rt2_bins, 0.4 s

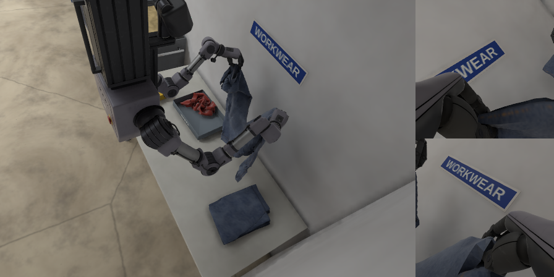R 688 -246 1420, 49 30 -82, 70 43 57, 0, tips 23 61 116, 24 82 129, 5 47 126, -13 68 122, -33 69 110. L 693 127 1460, 48 -31 -82, -69 45 -57, 2, tips 14 -32 124, 21 -50 125, 5 -50 127, -11 -46 121, -28 -48 109. Base. Camera -182 -748 2415, 39 43 -81, 86 -48 16

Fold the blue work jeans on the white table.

0 128 128 128 128 128 128 255 128 128 128 128 128 128 128 128 128 128 128 128 128 128 128 128 128 128 128 128 128 255 128 128 128 128 128 128 128 128 128 128 128 128 128 128 128 128 128 128
